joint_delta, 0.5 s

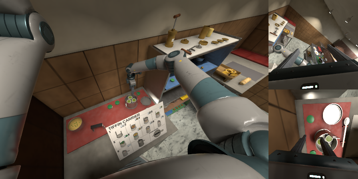R joints 85 18 -118 67 -82 61 -45, 712 -148 130, 0 0 -100, -100 -4 0, 64. L joints 104 -5 -7 96 101 -93 71, 342 -86 990, -23 -94 -24, -63 -5 77, 128. Torso joints 934. Head -15 48. Camera 134 -20 807, 64 -17 -74, -26 -97 0

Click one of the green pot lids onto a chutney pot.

R426499521351512481290500
